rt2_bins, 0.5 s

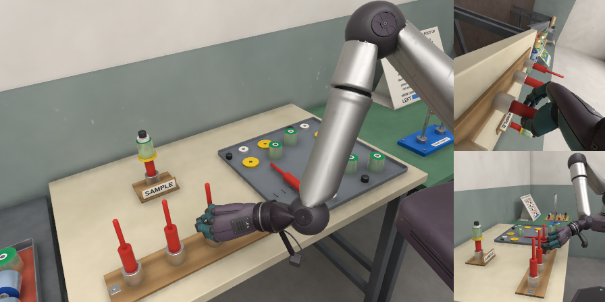R 260 547 89, 88 31 -37, -33 94 -1, 22, tips 15 27 124, 24 65 126, 6 64 125, -11 43 56, -22 42 51. Base. Camera -308 597 628, 83 -14 -53, -21 -97 -7

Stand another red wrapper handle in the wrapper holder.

0 123 126 132 128 128 128 149 127 109 131 129 142 130 128 142 130 128 127 131 128 126 129 128 128 128
